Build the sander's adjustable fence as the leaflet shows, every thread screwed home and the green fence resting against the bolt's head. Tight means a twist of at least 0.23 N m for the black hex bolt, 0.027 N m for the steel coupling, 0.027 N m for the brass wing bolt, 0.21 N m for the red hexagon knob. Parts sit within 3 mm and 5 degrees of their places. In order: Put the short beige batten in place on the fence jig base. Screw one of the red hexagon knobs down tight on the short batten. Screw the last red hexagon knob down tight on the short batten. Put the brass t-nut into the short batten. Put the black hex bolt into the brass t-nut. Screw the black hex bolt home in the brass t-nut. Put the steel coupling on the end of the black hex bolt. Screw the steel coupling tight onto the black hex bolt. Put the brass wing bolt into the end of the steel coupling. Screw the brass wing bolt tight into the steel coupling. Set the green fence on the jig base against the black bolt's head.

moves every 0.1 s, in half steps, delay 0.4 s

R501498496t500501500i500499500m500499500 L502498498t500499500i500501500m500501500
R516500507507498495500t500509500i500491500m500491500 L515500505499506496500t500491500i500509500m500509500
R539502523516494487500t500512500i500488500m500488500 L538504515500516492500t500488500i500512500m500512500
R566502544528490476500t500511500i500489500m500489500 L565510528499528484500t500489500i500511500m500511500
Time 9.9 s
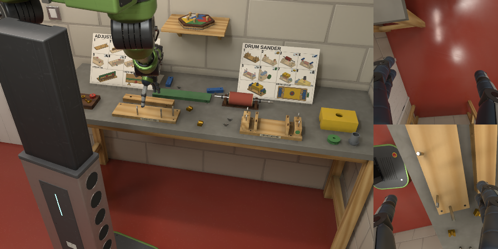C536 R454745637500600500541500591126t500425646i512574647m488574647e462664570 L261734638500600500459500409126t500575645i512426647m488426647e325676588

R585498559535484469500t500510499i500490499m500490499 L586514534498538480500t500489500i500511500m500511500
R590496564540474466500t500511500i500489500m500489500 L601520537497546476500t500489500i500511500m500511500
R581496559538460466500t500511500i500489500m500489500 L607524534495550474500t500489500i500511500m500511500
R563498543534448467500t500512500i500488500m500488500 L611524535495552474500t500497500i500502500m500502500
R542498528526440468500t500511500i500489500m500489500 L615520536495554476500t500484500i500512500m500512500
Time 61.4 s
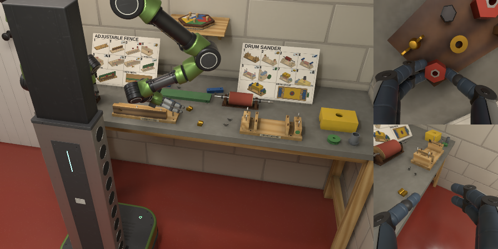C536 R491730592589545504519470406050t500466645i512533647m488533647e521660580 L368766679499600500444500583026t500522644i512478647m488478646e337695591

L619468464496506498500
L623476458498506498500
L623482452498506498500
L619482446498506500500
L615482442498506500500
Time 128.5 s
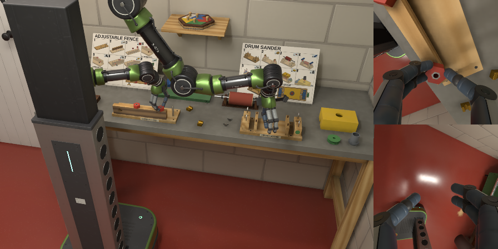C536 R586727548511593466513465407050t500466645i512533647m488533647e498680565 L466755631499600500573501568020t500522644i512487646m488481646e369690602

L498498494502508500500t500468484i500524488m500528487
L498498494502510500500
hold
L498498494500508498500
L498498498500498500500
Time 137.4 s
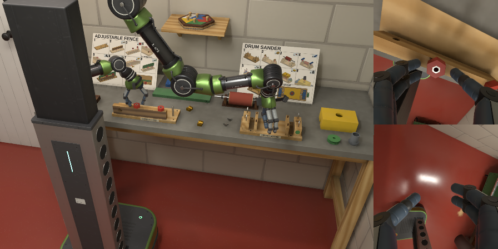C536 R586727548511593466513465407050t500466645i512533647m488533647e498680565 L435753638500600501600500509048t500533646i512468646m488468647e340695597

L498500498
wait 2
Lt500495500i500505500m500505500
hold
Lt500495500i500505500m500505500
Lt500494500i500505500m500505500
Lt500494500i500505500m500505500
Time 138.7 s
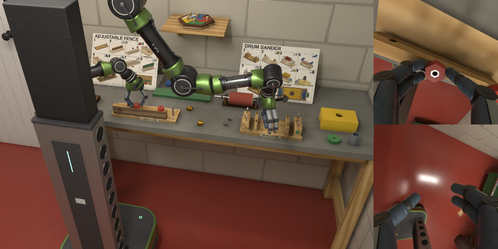C536 R586727548511593466513465407050t500466645i512533647m488533647e498680565 L436755638500600501600500510031t500524646i512475646m488476647e341695597

Lt500475489i500517494m500520494
Lt500474488i500519493m500521493
Lt500474488i500519493m500522493
Lt500471486i500521492m500524491
Lt500467482i500524489m500528488
L496498498500504500500
L496498498500508500500i500523490
L496496498500512500500
L498496498500514498500
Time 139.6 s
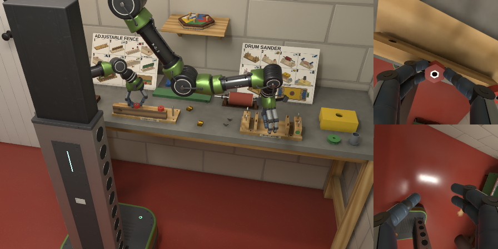C536 R586727548511593466513465407050t500466645i512533647m488533647e498680565 L436755638500600500600500509024t500520645i512480646m488477646e341695597

L496496498500514498500
L496498498500514498500
L496498498500516500500
L496498498500516500500
L496498498500516500500
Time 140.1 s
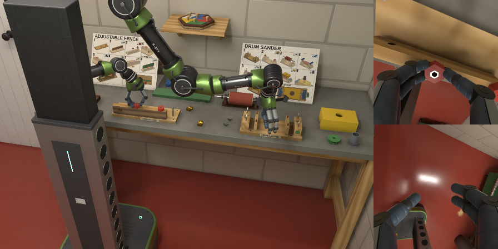C536 R586727548511593466513465407050t500466645i512533647m488533647e498680565 L436755638500600500600500502023t500519644i512482645m488478646e342695597

L496498496500516500500
L496498496500516500500i500519492
L494498496500516500500
L494498496500514498500
L494498496500512500500
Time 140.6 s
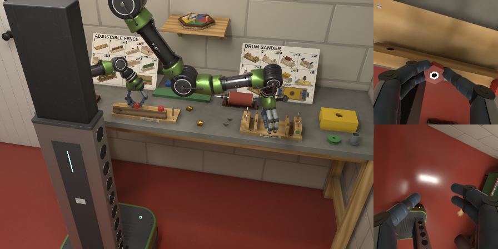C536 R586727548511593466513465407050t500466645i512533647m488533647e498680565 L436755639500600500600500492021t500519644i512484645m488478646e343695598

hold
L494498496500508500500
hold
L494498496500508498500
L494498496500508500500
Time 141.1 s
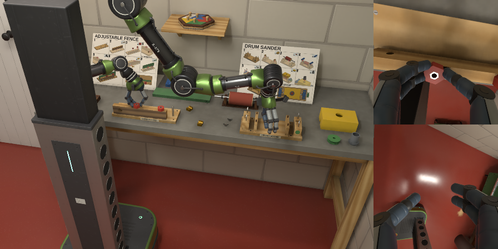C536 R586727548511593466513465407050t500466645i512533647m488533647e498680565 L436755639500600500599500484021t500519644i512484645m488478646e343695599

L494498496500508500500
L494498496500508500500
hold
L494498496500508500500
hold
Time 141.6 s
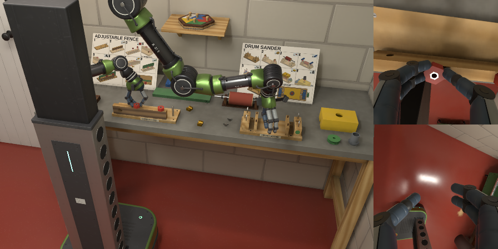C536 R586727548511593466513465407050t500466645i512533647m488533647e498680565 L436755639500600500598500480021t500519644i512484645m488478646e344695599

L494498496500508500500
hold
L494498496500508500500
L494498496500508500500
L494498494500508500500t500469484i500517493m500528488
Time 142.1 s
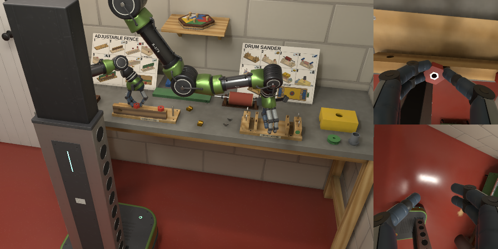C536 R586727548511593466513465407050t500466645i512533647m488533647e498680565 L436755639500600500597500477020t500519644i512485645m488478646e344695599

L494498494500508500500
L494498494500508500500
L494498496500508500500
L494498496500508500500
hold
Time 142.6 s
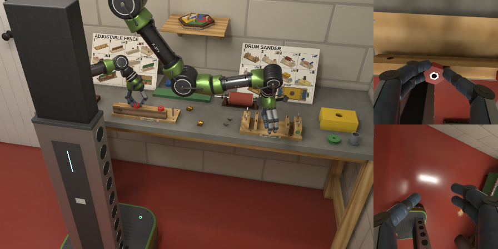C536 R586727548511593466513465407050t500466645i512533647m488533647e498680565 L436755639500600500596500473020t500519644i512485645m488478646e345695599

L494498496500508500500
L494498496500508500500
L494498494500508500500
L494498494500508500500
L494498494500508500500
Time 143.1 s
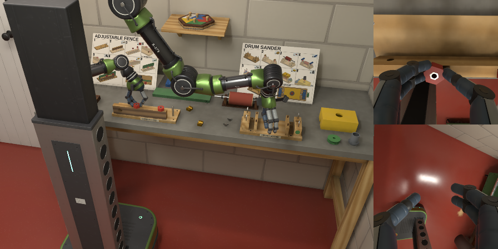C536 R586727548511593466513465407050t500466645i512533647m488533647e498680565 L436755639500600501595500470020t500519644i512485645m488478646e345695600

L492498494500508500500
L492498494500508500500
L492498494500508500500
L492498494500508500500
L492498494500508500500
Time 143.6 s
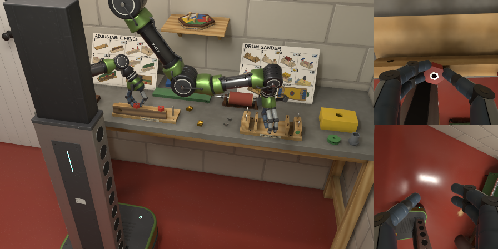C536 R586727548511593466513465407050t500466645i512533647m488533647e498680565 L436755639500600501594500467020t500519644i512485645m488478646e345695600

L492498494500508500500
L492498494500510500500
hold
L492498494498508500500
L492498494498508500500
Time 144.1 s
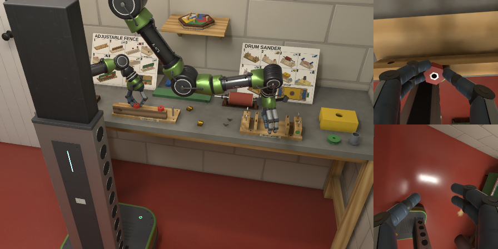C536 R586727548511593466513465407050t500466645i512533647m488533647e498680565 L436755639500600501593500464020t500519644i512485644m488478646e346695600

L492498496500508500500
L492498494500510500500i500516493m500529487
hold
L492498494500510500500
hold
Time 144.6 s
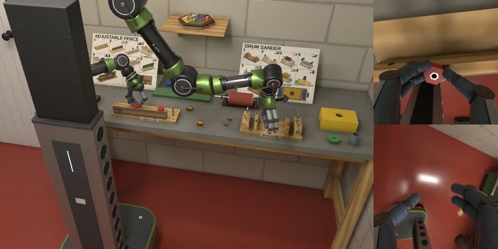C536 R586727548511593466513465407050t500466645i512533647m488533647e498680565 L436755639500600500592500460020t500519644i512485644m488478646e346695600

L492498496500508500500
L496498498500500500500
hold
hold
hold
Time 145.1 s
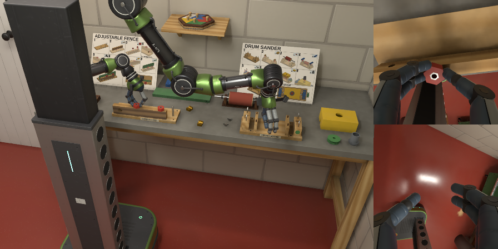C536 R586727548511593466513465407050t500466645i512533647m488533647e498680565 L436755639500600501590500457020t500519644i512485644m488478646e346695601

hold
L498498498500500500500
hold
hold
hold
L498498498500500500500
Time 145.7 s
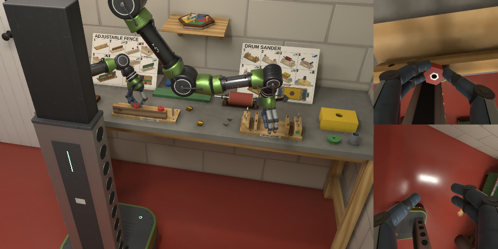C536 R586727548511593466513465407050t500466645i512533647m488533647e498680565 L436755639500600501591500458020t500519644i512485644m488478646e347695601

hold
hold
hold
Lt500473486i500514494m500528488
Lt500487495i500506498m500513496
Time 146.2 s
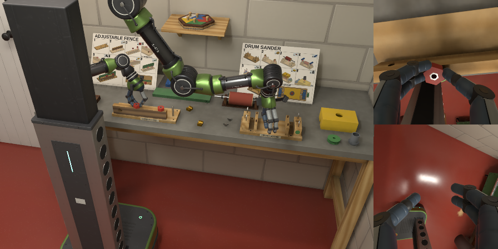C536 R586727548511593466513465407050t500466645i512533647m488533647e498680565 L436755639500600501591501459020t500518644i512485644m488478646e347695601

Lt500501500i500499500m500500501
Lt500502500i500498500m500498500
Lt500503500i500498500m500498500
Lt500503500i500497500m500497499
Lt500511501i500487501m500491500
Lt500516501i500477501m500485500
Lt500514501i500482501m500489500
Li500490501m500494500
Lt500504500
hold
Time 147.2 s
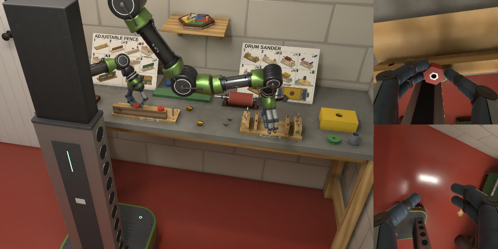C536 R586727548511593466513465407050t500466645i512533647m488533647e498680565 L436755639500600501591501459031t500524644i512479645m488472646e347695601

hold
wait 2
R492500498 L490480504500502500500
R486502498500500498500 L480456510
R480504498502500496500 L456450529500498502500
R476506498 L429462553498492506500
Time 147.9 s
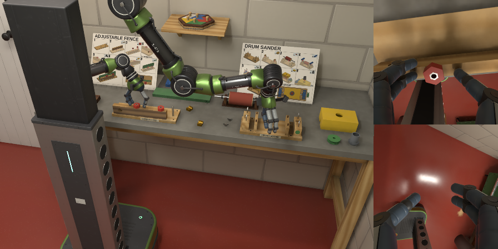C536 R586727548511593466513465407050t500466645i512533647m488533647e498680565 L436755639500600501591501459060t500539645i512462647m488462646e347695601

R472506498502502496500 L401482571496488510500
R470508498500502496500 L385492576496486512500
R470506498500502494500 L371498570494484512500
R468506498 L365500558494484510500
R466506498502500494500 L359502546492484510500
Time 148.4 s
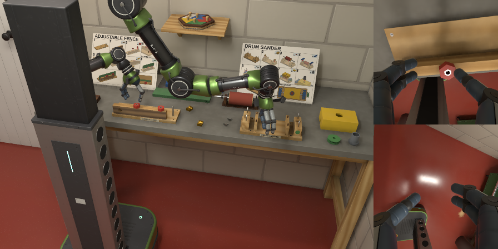C536 R583728548512594467512465407050t500466645i512533647m488533647e495682565 L429748645498600500592502461060t500539645i512462647m488462646e345695600

R464508499502502494500 L357504540492484510500
R460508501502502494500 L358506532492484510500
R458506501502502494500 L360506526494484510500
R456506501502500494500 L360504518494486508500
R456506499502500494500 L358504512496488508500
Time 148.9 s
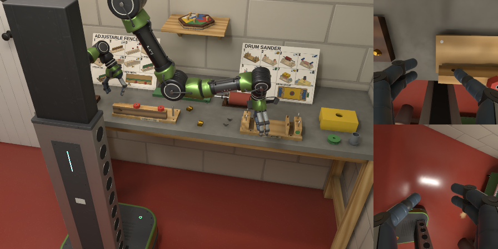C536 R577730548515593467510465407050t500466645i512533647m488533647e488686565 L402748658492600494595506471060t500539645i512462647m488462646e340695597

R458506497502502494500 L356504510500492510500
R460506499502502494500 L354506508502496512500
R460504501502502494500 L354508506506500512500
R460500503 L354512502506502514500
R458498503502502494500 L354520498508506516500
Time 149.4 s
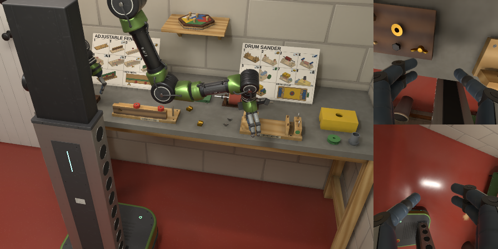C536 R569732548519593468508466406050t500466645i512533647m488533647e478690567 L373749663488599489598510480060t500539645i512462647m488462646e338695591

R458498503 L354524498510512518500
R458498503502502494500 L356528494510518520500
R460496501500500494500 L358528490510524522500
R458496503500500494500 L360524484508530524500
R458494503500502494500 L360520480508536526500
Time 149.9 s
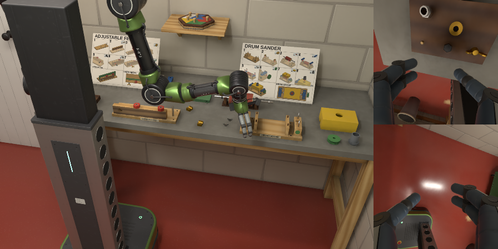C536 R561732549523592469505467406050t500466645i512533647m488533647e469693568 L343751664480598493596518481060t500539645i512462647m488462646e340695586

R458494503502502494500 L360514476504542524500
R458494503 L356510474502548522500
R460494505502500496500 L354506474498552520500
R462492505500502496500 L352502474496556516500
R464490505500502494500 L354496472494556512500
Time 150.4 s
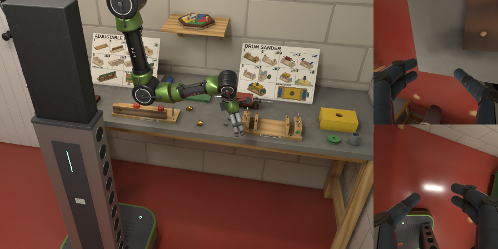C536 R553732550526592470503468405050t500466645i512533647m488533647e459695570 L314756662466594505587534465060t500539645i512462647m488462646e344694585

R466488506 L358492468492558506500
R468490506502500496500 L362482466492558502500
R470490506502500496500 L367474462492558498500
R472488506 L369464456492556496500
R472488506500502496500 L369460448492556494500
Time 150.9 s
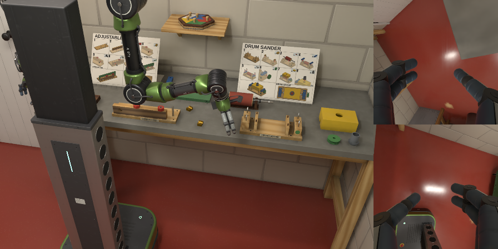C536 R545730551529591470501468405050t500466645i512533647m488533647e450695573 L284757658461590518564541435060t500539645i512462647m488462646e345695589

R474488506500502496500 L371462440490556492500
R474490506500502496500 L373466436488558492500
R476490506 L373470434484558494500
R478490504500500496500 L371474432482560496500
R480492504 L367472438480562496500
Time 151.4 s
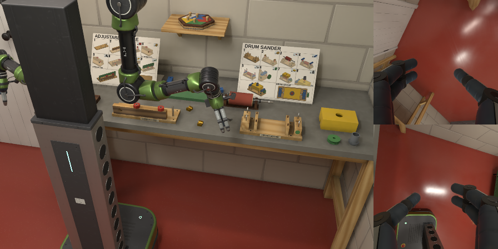C536 R539728553532590471500469405050t500466645i512533647m488533647e443695575 L257751650473592528534536413060t500539645i512462647m488462646e338695598

R480490502 L365470446478564498500
R480490502502500498500 L363466462476566500500
R482490502 L362466474476566502500
R484492502502502498500 L368464484474564504500
R486494502500502498500 L376462486474560504500
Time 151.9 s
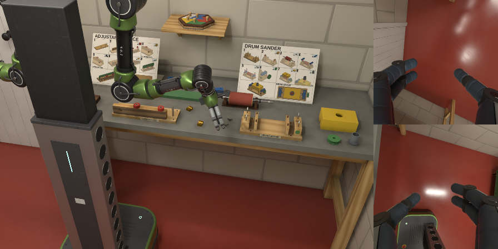C536 R534726554534589470499469405050t500466645i512533647m488533647e437695576 L231745637490596526496526403060t500539645i512462647m488462646e319692606

R488494500 L392460486476554504500
R490494500500500498500 L408460483478548502500
R492496500 L426462481480540502500
R492496502500500498500 L440466481484532502500
R494496502 L460476485488522502500
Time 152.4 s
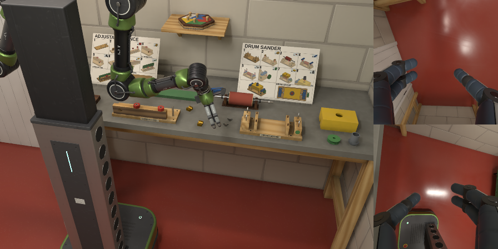C536 R530724554535589471497470405050t500466645i512533647m488533647e433694578 L204739632499599512453510412060t500539645i512462647m488462646e296683612

hold
hold
hold
hold
hold
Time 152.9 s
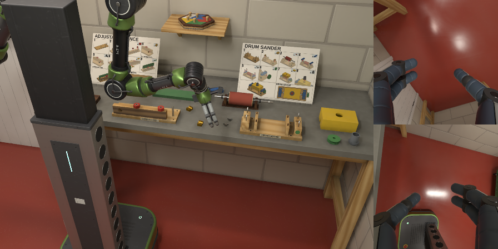C536 R528722555536588471497470405050t500466645i512533647m488533647e430693579 L190732628500600499433500426060t500539645i512462647m488462646e284675615

hold
hold
R504502498 L502498500
R506502498 L504498500
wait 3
L502498498
hold
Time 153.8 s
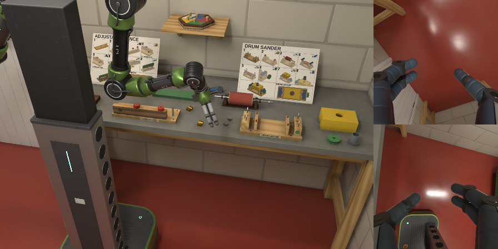C536 R528722555536588471497470405050t500466645i512533647m488533647e430693579 L189732628500600499432499427060t500539645i512462647m488462646e284674615

hold
B501496498
B503488495
B506480492
B509472490
B511464486
B512457483
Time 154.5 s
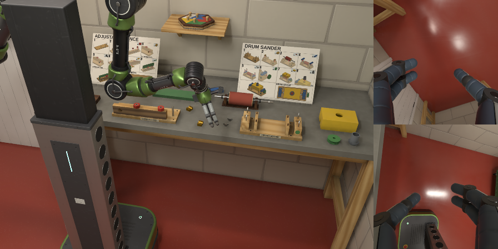C536 R529722555536588471497470405050t500466645i512533647m488533647e430693579 L190732629500600499432499427060t500539645i512462647m488462646e285675615

B514451481
B516446479
B517441477
B517437475
B518433474
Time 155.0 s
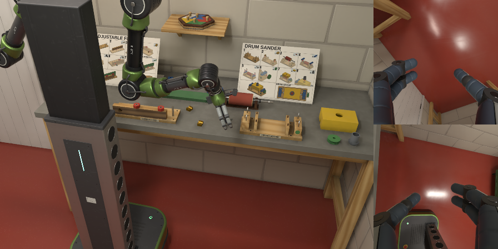C536 R545723550535588469493470405050t500466645i512533647m488533647e448693578 L209732638500600499429499430060t500539645i512462647m488462646e304675620

B519431472
R504502498 B520429472
B520429472
B520429472
B519431473
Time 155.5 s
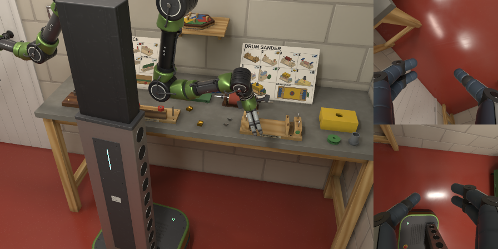C536 R575722538532588466485470406050t500466645i512533647m488533647e481693574 L249732655500600499423499436060t500539645i512462647m488462646e341675629

B519434474
B518437475
B516441477
B515446479
B514452481
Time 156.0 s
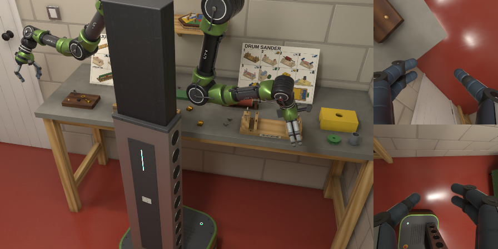C536 R611723521529588463475470408050t500466645i512533647m488533647e520693566 L298732670499600499417499444060t500539645i512462647m488462646e386675635

B512459483
B510466486
B508473489
B506480493
B503489496
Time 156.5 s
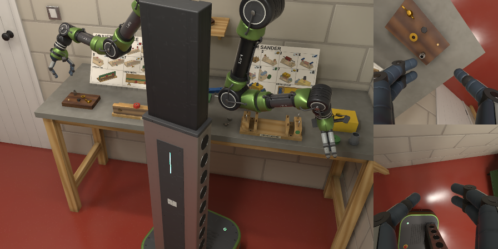C536 R638723504525589461468470410050t500466645i512533647m488533647e551693557 L338732678499600499413499451060t500539645i512462647m488462646e423674636

hold
hold
hold
hold
hold
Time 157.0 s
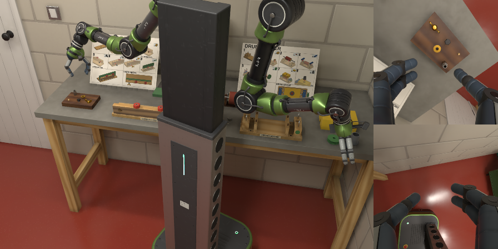C536 R649723496524589460464470412050t500466645i512533647m488533647e564693552 L356732681499600499411499454060t500539645i512462647m488462646e439674636

hold
hold
hold
hold
hold
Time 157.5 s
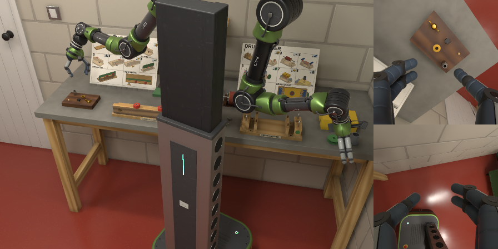C536 R648722496524588460464470412050t500466645i512533647m488533647e564693552 L354732681499600499411499454060t500539645i512462647m488462646e439675636

R501508497e500506500 L501504497e500506500
R503522497e500520500 L501516497e500520500
R503540497e500536500 L503536497e500538500
R501556497e498548501 L503554497e500548500
R501562497e497552503 L502562499e498552501
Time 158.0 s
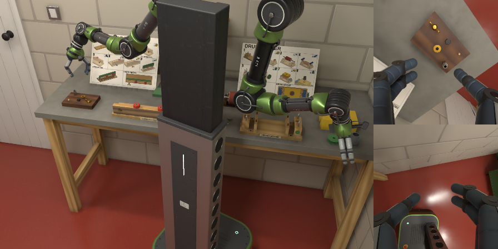C536 R648722496524588460464470412050t500466645i512533647m488533647e564693552 L355732681499600499411499454060t500539645i512462647m488462646e439674636

R500562500e497552503 L500560500e498552501
R500558500e498552501 L500556500e498552501
R502556499e498554501 L501552497e500554500
R501554497e500554500 L501550497e500554500
R501554497e500554500 L501550497e500554500
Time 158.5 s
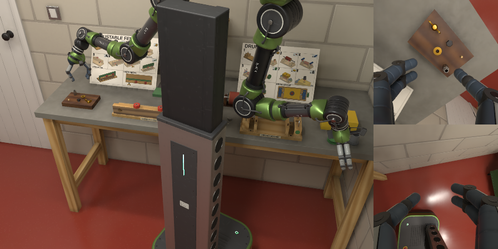C536 R648731496524588460464470412050t500466645i512533647m488533647e563700552 L355740681499600499411499454060t500539645i512462647m488462646e439681636

R501546497e502554499 L501542497e500554500
R501532497e503546497 L501528497e500544500
R501514497
hold
hold
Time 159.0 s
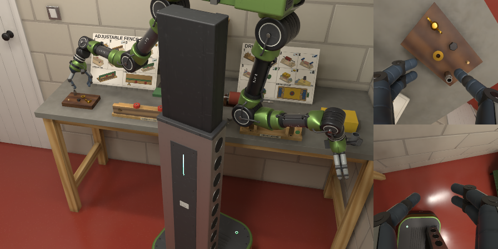C536 R648742496524588460464470412050t500466645i512533647m488533647e563711552 L355752681499600499411499454060t500539645i512462647m488462646e439693636

hold
L501472497
L501450497
L498460488
L495492479
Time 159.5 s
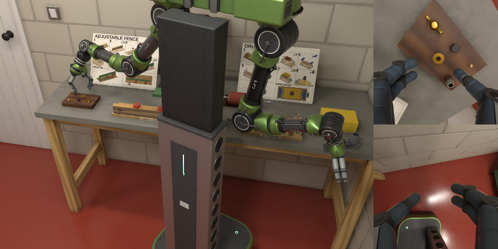C536 R648746496524588460464470412050t500466645i512533647m488533647e564717552 L355756681499600499411499454060t500539645i512462647m488462646e439698636

L495524479
L495536487
L498530494
hold
hold
